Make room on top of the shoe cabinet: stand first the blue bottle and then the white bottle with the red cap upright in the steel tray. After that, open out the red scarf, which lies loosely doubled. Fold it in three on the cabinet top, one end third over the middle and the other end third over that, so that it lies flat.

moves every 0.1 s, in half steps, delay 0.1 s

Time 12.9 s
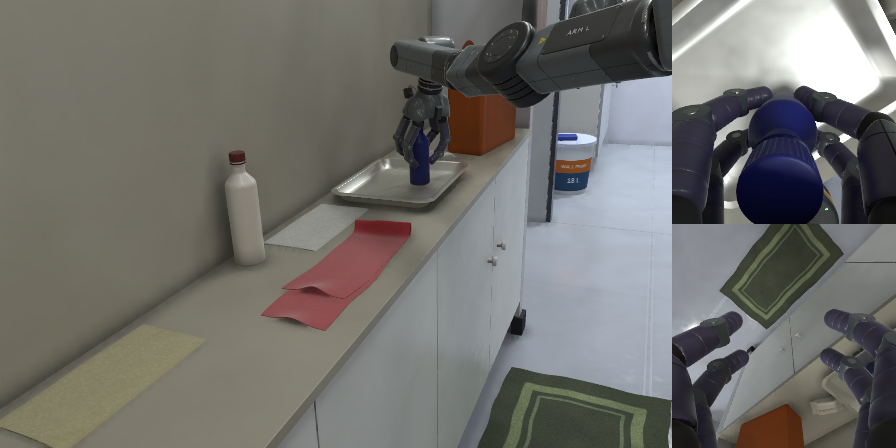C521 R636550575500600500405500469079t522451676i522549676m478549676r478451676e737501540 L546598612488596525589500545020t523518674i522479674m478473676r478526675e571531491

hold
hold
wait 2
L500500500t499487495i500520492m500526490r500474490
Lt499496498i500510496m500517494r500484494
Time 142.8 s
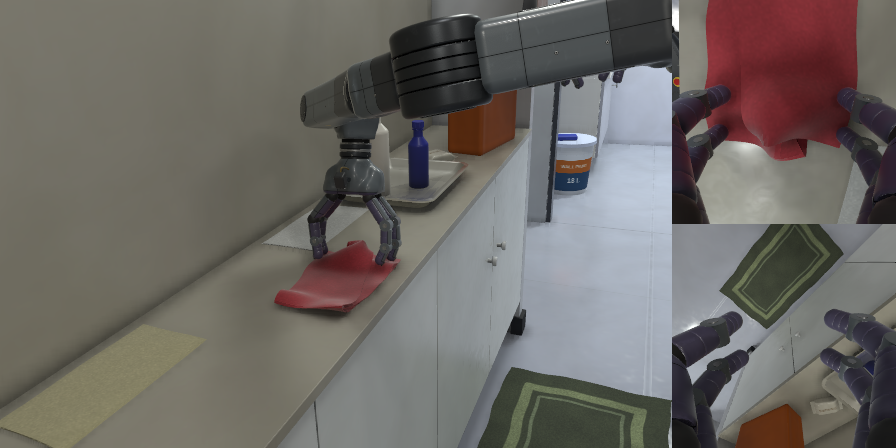C521 R636550575500600500405500469079t522451676i522549676m478549676r478451676e737501540 L499614503491597475406500535104t522561676i522438676m478430675r478568675e527521420

L500492500m500506501r500492501
L498480499m500506501
L502464501r500500501
L506448505m500502500r500503500
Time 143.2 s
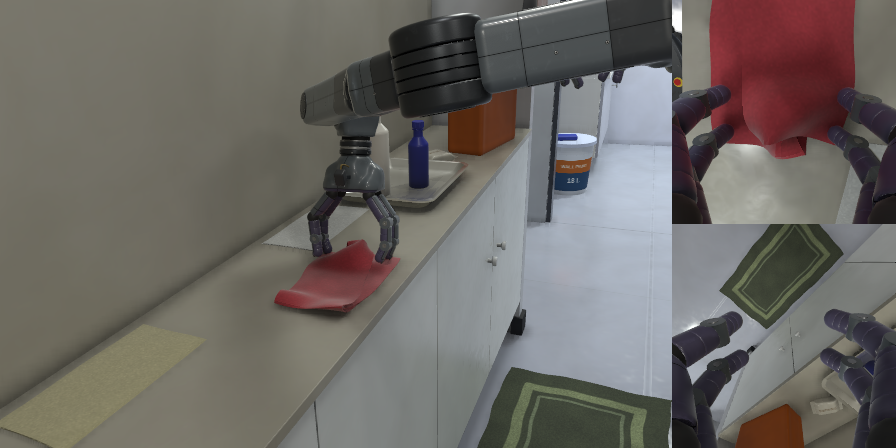C521 R636550575500600500405500469079t522451676i522549676m478549676r478451676e737501540 L499612503491596475406500535104t522561676i522438676m478437676r478558676e527521419

L513438513
L521432525
L528434532
L526442531
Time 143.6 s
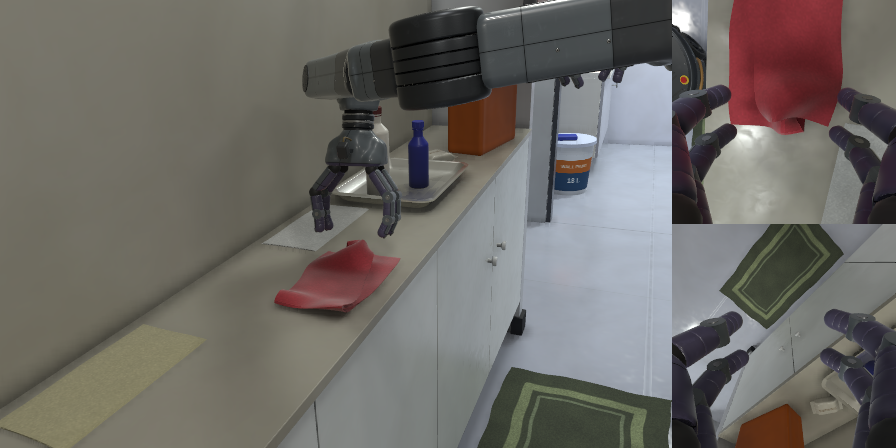C521 R636550575500600500405500469079t522451676i522549676m478549676r478451676e737501540 L502599506491597476406500535104t522561676i522438676m478439676r478561676e527519419

L521454522
L516468515
L508482509
L503494502
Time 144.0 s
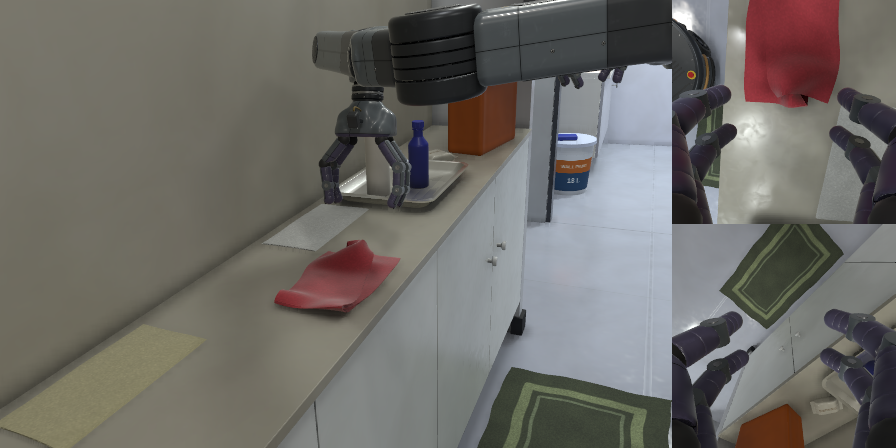C521 R636550575500600500405500469079t522451676i522549676m478549676r478451676e737501540 L507588511491597476406500535104t522561676i522438676m478439676r478561676e527518422

hold
hold
L492506494502500504500
L481512485504500508500
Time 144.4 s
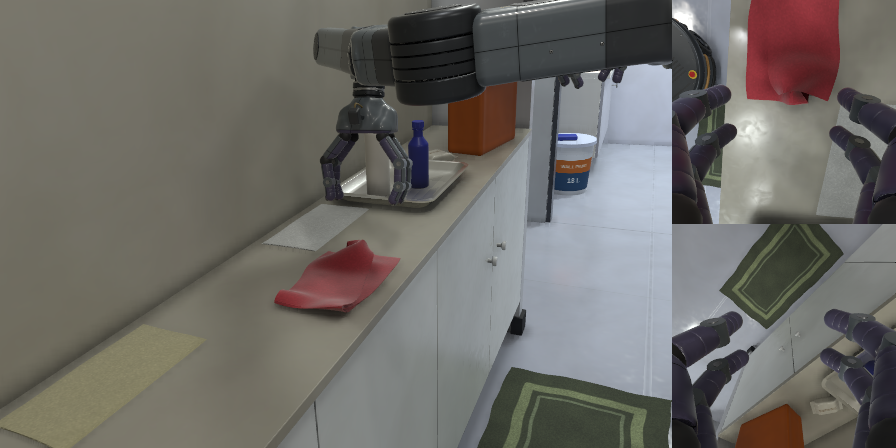C521 R636550575500600500405500469079t522451676i522549676m478549676r478451676e737501540 L507588511490596476406500535104t522561676i522438676m478439676r478561676e527518423

L470522471506500512500
L460528463506500518500
L451534459508500522500
L450536457508500522500
